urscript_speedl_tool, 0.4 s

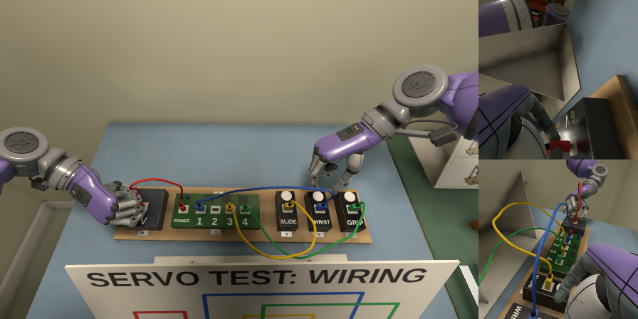R 182 415 186, -4 91 -41, -100 -3 3, 14, tips 16 27 124, 15 68 125, 6 44 74, -10 40 66. L -209 459 165, 63 72 29, -48 6 88, 0, tips 15 -36 106, 18 -57 108, 7 -45 63, -10 -43 55. Base. Head 0 59. Camera 1340, 0 86 52, 100 0 0

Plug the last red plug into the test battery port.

speedl(in_tool([0.000, 0.000, 0.000, 0.00, 0.00, 0.00]), a=5) # right
rq_move(219) # right
set_thumb([0.000, 0.000, 0.000]) # right
set_index([0.000, 0.000, 0.000]) # right
set_middle([0.000, 0.000, 0.000]) # right
set_ring([0.000, 0.000, 0.000]) # right
speedl(in_tool([-0.002, 0.002, 0.005, 0.05, -0.01, 0.06]), a=5) # left
rq_move(255) # left
set_thumb([0.000, 0.000, 0.000]) # left
set_index([0.000, 0.000, 0.000]) # left
set_middle([0.000, 0.000, 0.000]) # left
set_ring([0.000, 0.000, 0.000]) # left
set_base([0.000, 0.000, 0.000])
set_head([0.00, 0.00])
